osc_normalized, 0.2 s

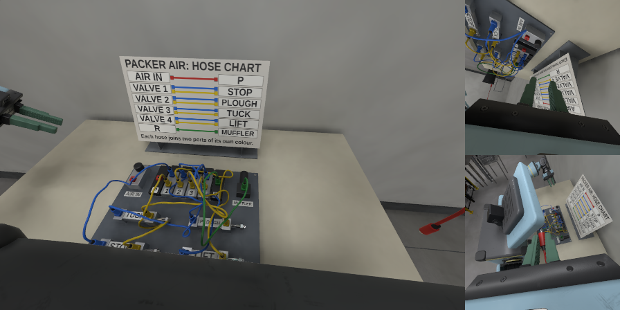R 306 -203 702, 1 74 -67, 100 -2 0, 12. L 463 522 253, 26 -70 -67, 94 34 0, 26. Base. Head 5 50. Camera 175 7 523, 64 6 -76, 9 -100 0

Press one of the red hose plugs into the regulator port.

[0.000, 0.000, 0.000, 0.000, 0.000, 0.000, 0.99, 0.000, 0.000, 0.000, 0.000, 0.000, 0.000, 0.54, 0.000, 0.004, 0.000, 0.000, 0.000]
